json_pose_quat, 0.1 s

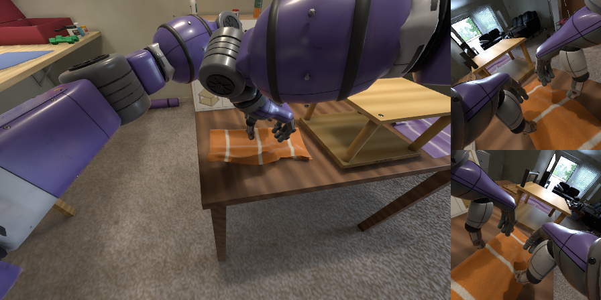R 558 31 83, 17 6 -98, 52 -86 4, 49, tips 15 15 124, 21 79 125, 4 79 125, -13 80 122. L 639 59 82, -16 -6 -98, -14 99 -4, 50, tips 15 -14 125, 21 -79 126, 4 -79 125, -13 -80 122. Base. Head 18 45. Camera 219 25 349, 67 22 -71, 31 -95 0
{"right": {"position": [0.558, 0.031, 0.083], "rotation": [0.005, -0.959, -0.268, -0.088], "gripper": 0.049, "thumb": [0.015, 0.015, 0.124], "index": [0.021, 0.079, 0.125], "middle": [0.004, 0.079, 0.125], "ring": [-0.013, 0.080, 0.122]}, "left": {"position": [0.639, 0.059, 0.082], "rotation": [0.084, 0.067, -0.994, 0.026], "gripper": 0.050, "thumb": [0.015, -0.014, 0.125], "index": [0.021, -0.079, 0.126], "middle": [0.004, -0.079, 0.125], "ring": [-0.013, -0.080, 0.122]}, "base": [0.000, 0.000, 0.000], "head": [0.316, 0.787]}

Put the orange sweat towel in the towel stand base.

{"right": {"position": [0.558, 0.031, 0.077], "rotation": [0.005, -0.959, -0.268, -0.089], "gripper": 0.050, "thumb": [0.015, 0.014, 0.124]}, "left": {"position": [0.639, 0.059, 0.076], "index": [0.021, -0.080, 0.125]}}
